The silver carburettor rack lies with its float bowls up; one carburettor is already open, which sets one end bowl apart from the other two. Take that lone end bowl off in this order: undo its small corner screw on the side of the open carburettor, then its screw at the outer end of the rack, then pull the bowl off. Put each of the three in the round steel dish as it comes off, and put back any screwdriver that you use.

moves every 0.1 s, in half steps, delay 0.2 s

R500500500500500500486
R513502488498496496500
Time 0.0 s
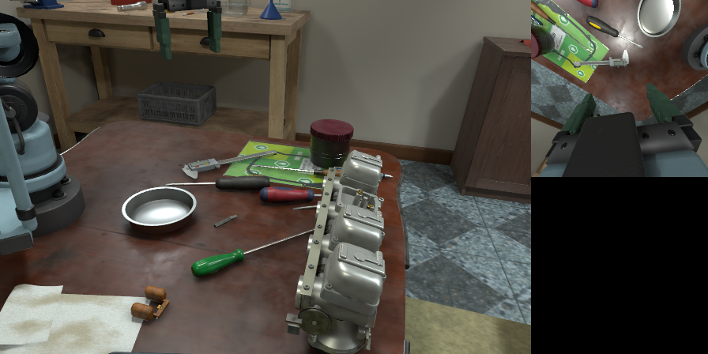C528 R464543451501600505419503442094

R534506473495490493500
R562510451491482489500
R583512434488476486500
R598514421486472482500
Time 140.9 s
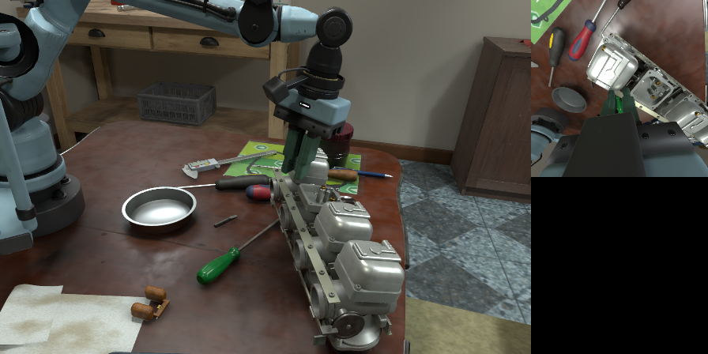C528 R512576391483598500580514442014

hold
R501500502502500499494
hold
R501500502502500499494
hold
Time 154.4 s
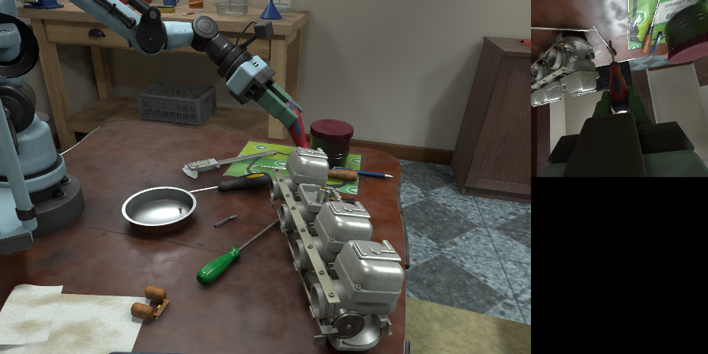C528 R514566426574564478527502596032

R486508503512500540500
R489506505510500535500
R493504503506500521500
hold
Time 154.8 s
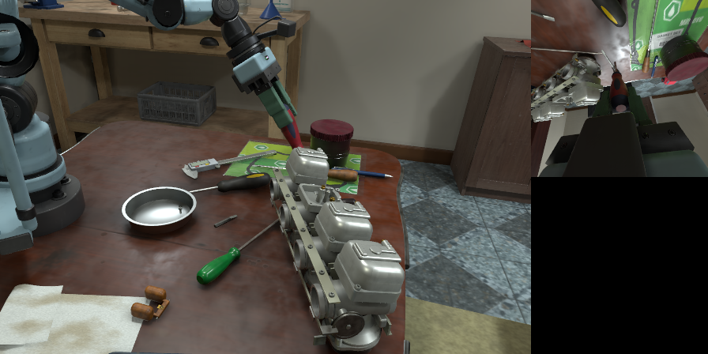C528 R511568427551584485526501596032

hold
hold
R517488495503502512500
R535476490506502526500
R549472487509500533500
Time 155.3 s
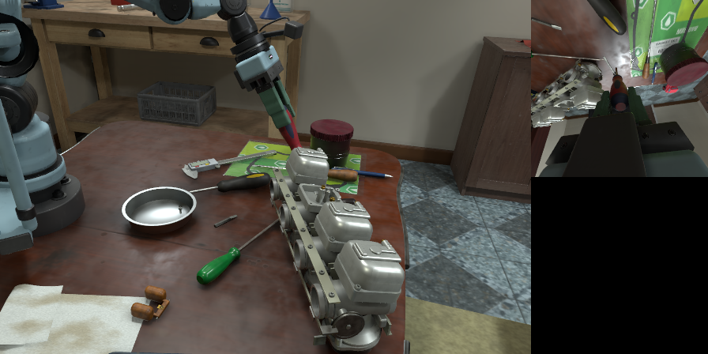C528 R511568428546588487526501597032

R554478484511500537500
R558484483511500537500
R557490486511500537500
R550494486509500533500
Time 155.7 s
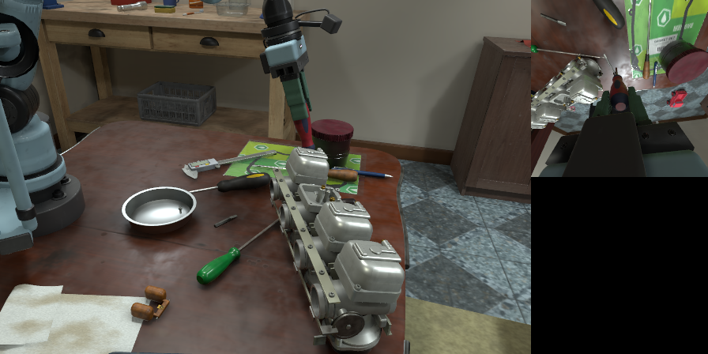C528 R519563425526596492527501596032

R542498487507502527500
R525510492504500516500
R510522498
R502528499500500500500
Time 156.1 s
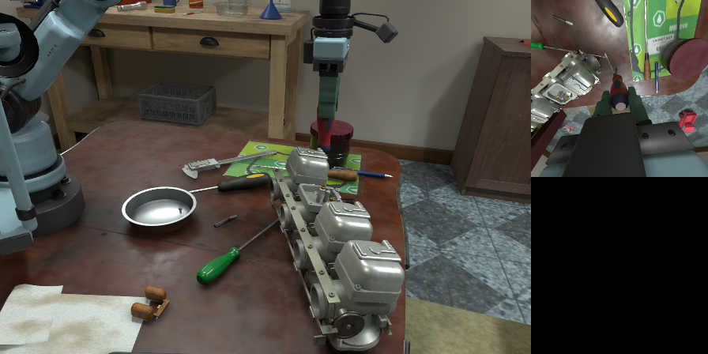C528 R530562422502600498527501596032

R500532500
R500538500
R502540499
R502540499
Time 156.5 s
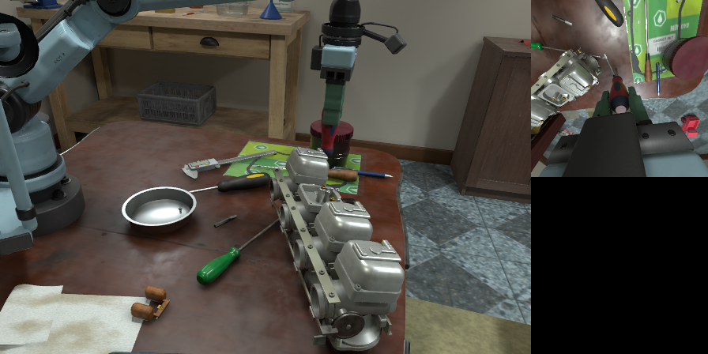C528 R531565422499600500527501596032

R502542499
R500540500
R500538500
R500530500
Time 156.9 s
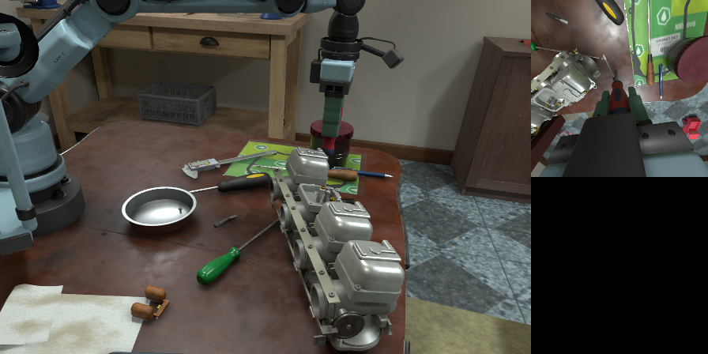C528 R531571422499600499527501596032

hold
hold
hold
hold
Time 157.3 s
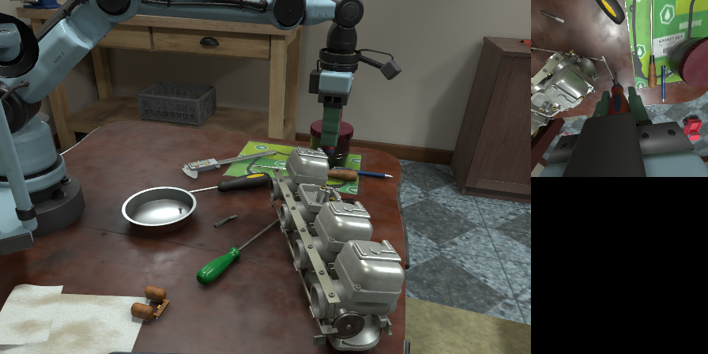C528 R531575422499600499527501596032

R498510494
R496510491
R495510487
R495508489
R496508491
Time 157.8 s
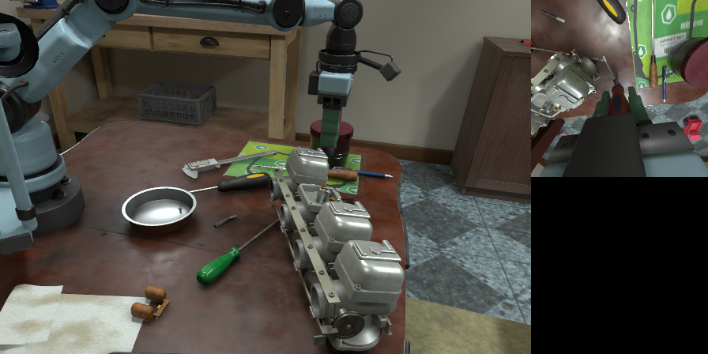C528 R530575421499600499527501596032

hold
hold
hold
R500482500500500500490
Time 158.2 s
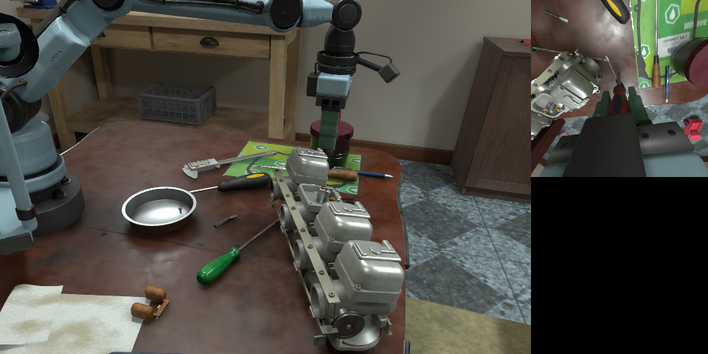C528 R530575419499600499527501596032

R501456502499502498500
R498428505496512500500
R494410507493524499500
R490404508490536497500
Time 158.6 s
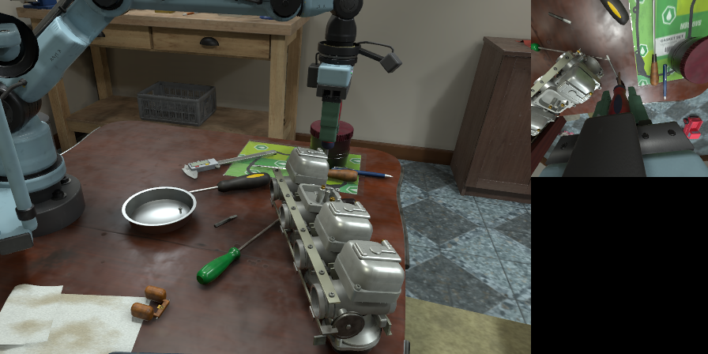C528 R530570419500600499528501596032

R489406509488542496500
R483424500484534498500
R478442488480522499500
R488468475485510500500
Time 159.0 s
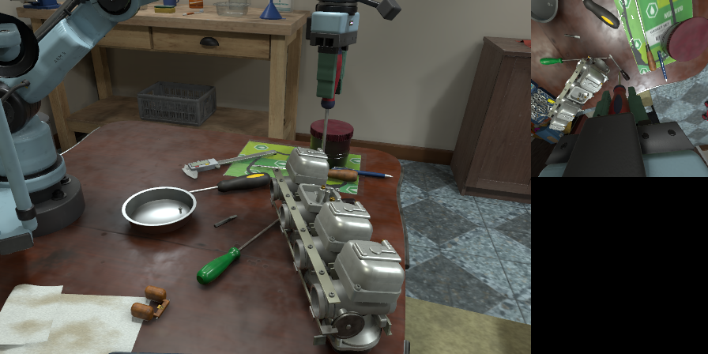C528 R528550421499600491551508586031

R500486468
R505496474498500501500
hold
hold
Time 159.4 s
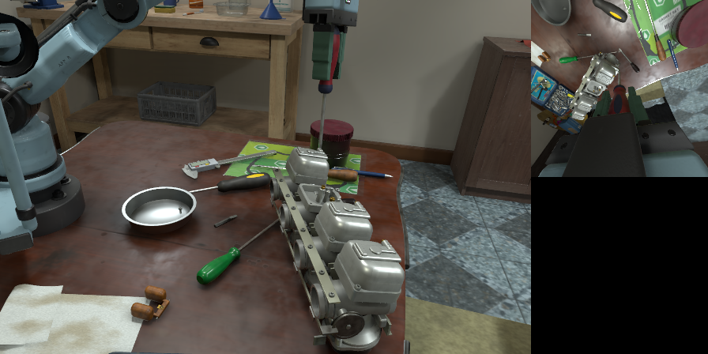C528 R526545416499599483557515581031

hold
R500504500501546491500
R499506498500592483500
R497504497500614478500
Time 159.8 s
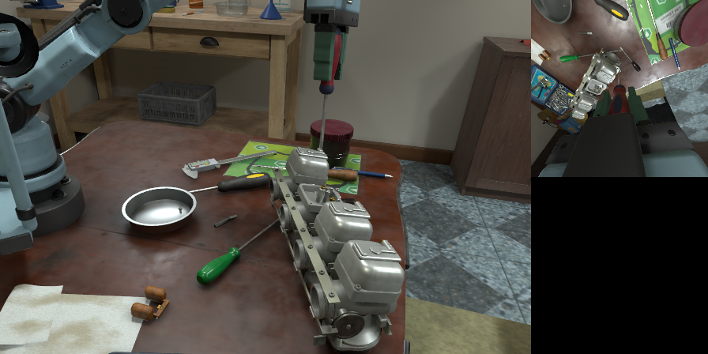C528 R526545415498598483558515580031

R497500497499614481500
R497500499499614481500
R497500499499612481500
R498500501499614481500
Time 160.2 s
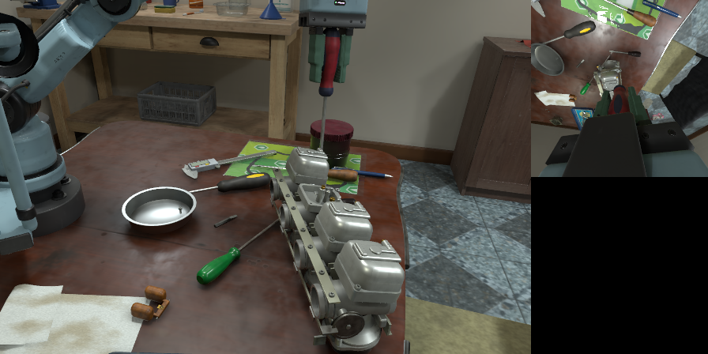C528 R526545415499599483599504514031

R498500501499616481500
R498502501499616481500
R498502501499614481500
R498500501499614481500
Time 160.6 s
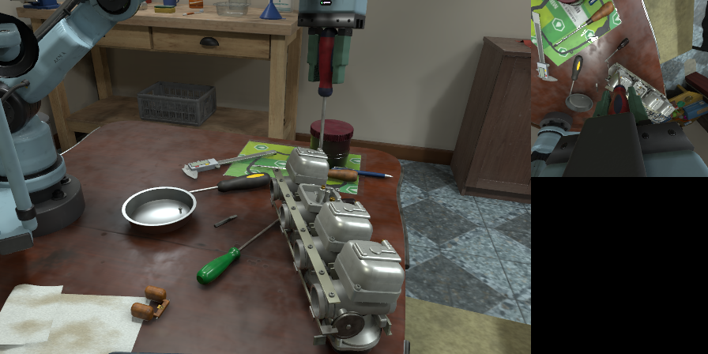C528 R525545415499599483578491438031

R499500498499614481500
R500500500499614481500
R500500500499614481500
R498500501499616481500
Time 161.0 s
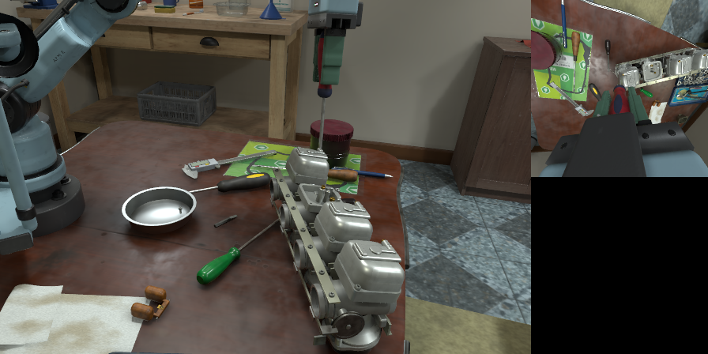C528 R525546415498599483508484402031

R500500500499616481500
R500500500499614481500
R500500500499614481500
R500500500498614479500
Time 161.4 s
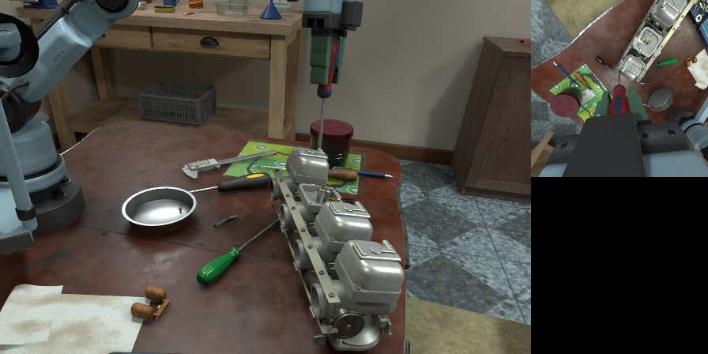C528 R525546415498599484432487428031

R500500500498614479500
R500500500499614481500
R501500497499616481500
R501500497499614481500
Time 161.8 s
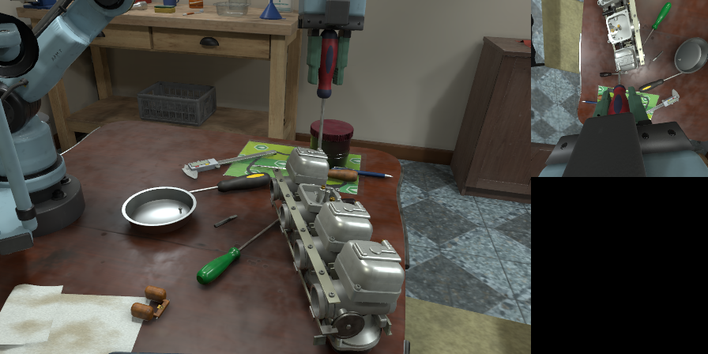C528 R525546415499599484400499501031

R499502498498614479500
R500502500499614481500
R500500500499606481500
R499498498499568487500
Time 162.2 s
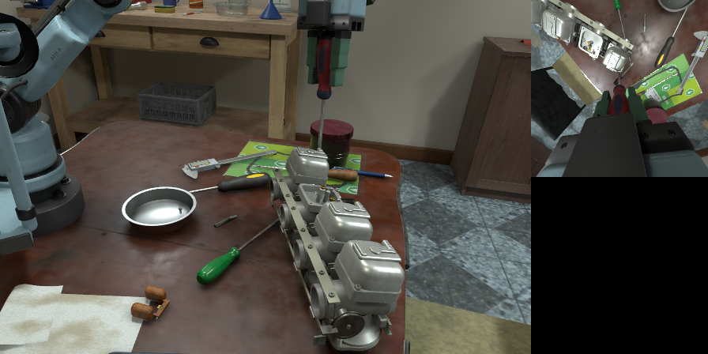C528 R525546414499599484432511573031

R500498500500528496500
R500500500500506500500
hold
hold
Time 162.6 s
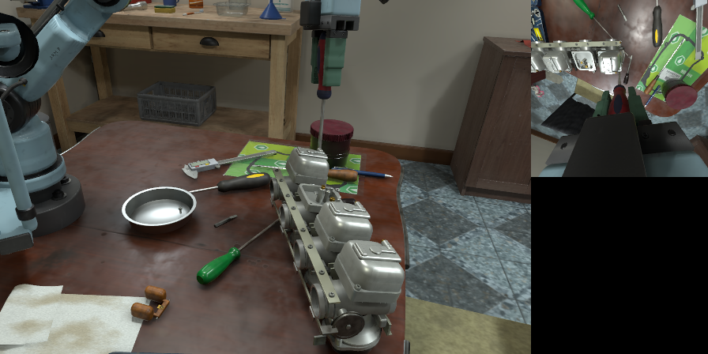C528 R525546414500599484467515593031

R500502500
R497506499
R496512500
R496512500501494502500
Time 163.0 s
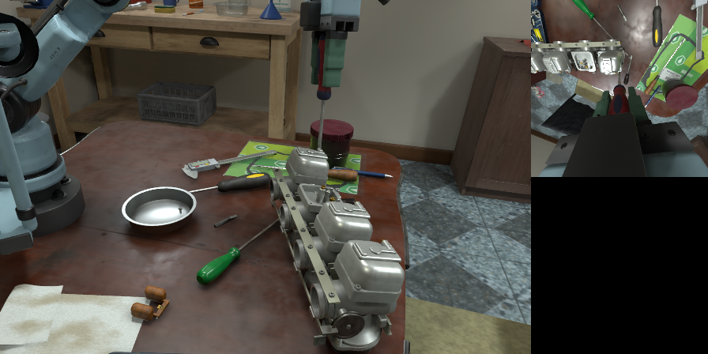C528 R525547414500599484468515593031

R498508501501454508500
R500504500502408516500
R500504500502382521500
R498504501502376521500
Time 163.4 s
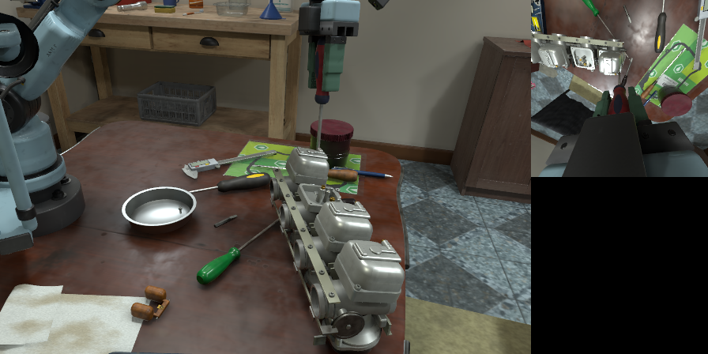C528 R524548414500599484449514585031

R498504501502376521500
R498504501502376521500
R500504500502378521500
R499504498502376521500
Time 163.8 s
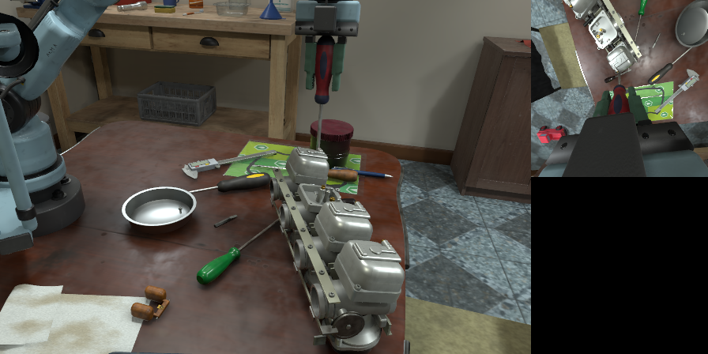C528 R524548414500599484401502516031

R499504498502376521500
R499504498502376521500
R499504498500376522500
R499504498500376522500
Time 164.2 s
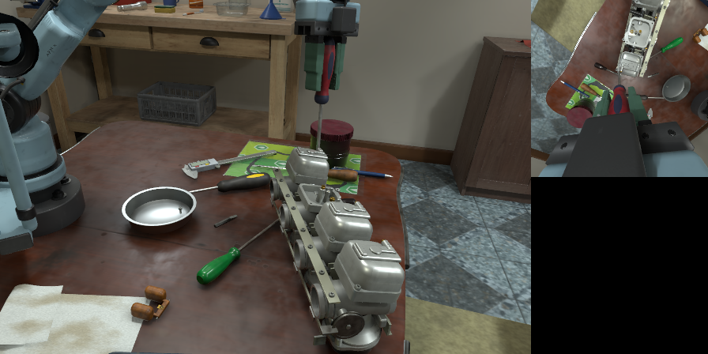C528 R524548414499599485425489435031

R499504498500376522500
R499504498500376522500
R499504498500376522500
R501504497500378522500
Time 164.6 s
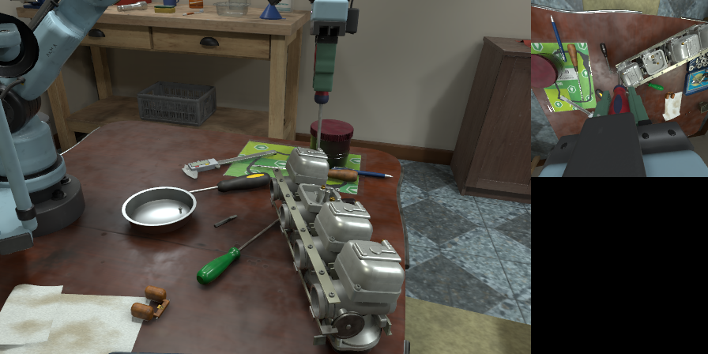C528 R524548414499599484504484401031

R501504497500376522500
R501504497502378521500
R502504499502376521500
R502504499500376522500
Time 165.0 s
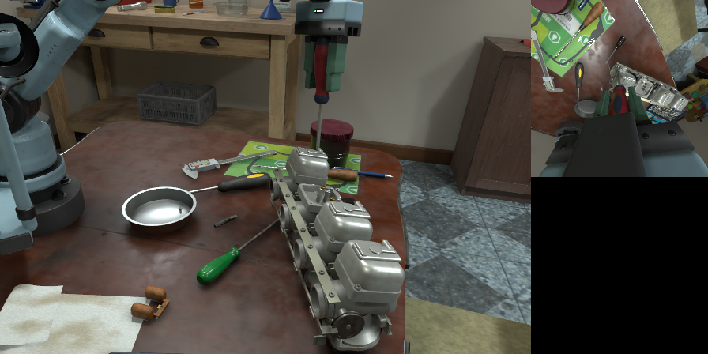C528 R524548414499599484579491440031

R500504500500376522500
R500504500502376521500
R502504499502378521500
R502504499502386521500
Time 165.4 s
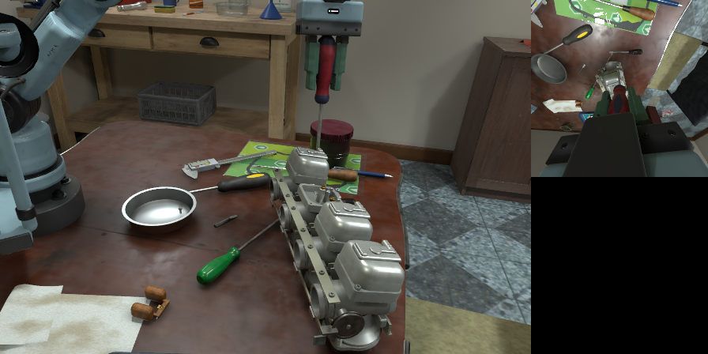C528 R524548414499599483597505523031

R500504500501424513500
hold
hold
hold
